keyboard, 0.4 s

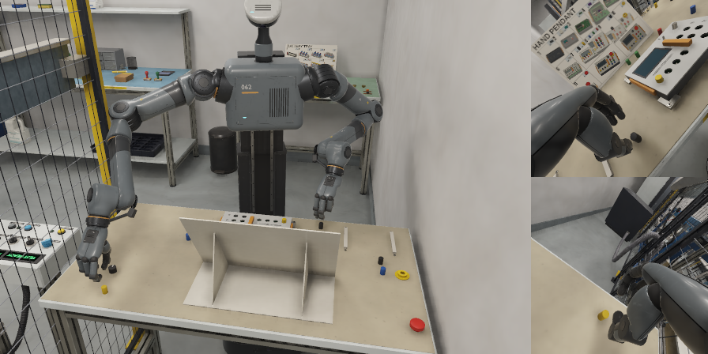R -472 793 947, 0 100 0, -18 0 -98, 14, tips 17 25 108, 26 67 109, 6 43 75, -13 40 66. L 200 792 1281, 0 100 0, 42 0 91, 35, tips 17 -21 124, 26 -73 125, 6 -73 125, -13 -40 67. Camera 863, 0 45 89, 100 0 0

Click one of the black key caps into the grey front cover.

L> f15 w1 x1 thumb 0 -2 0 index 0 2 0 middle 0 2 0
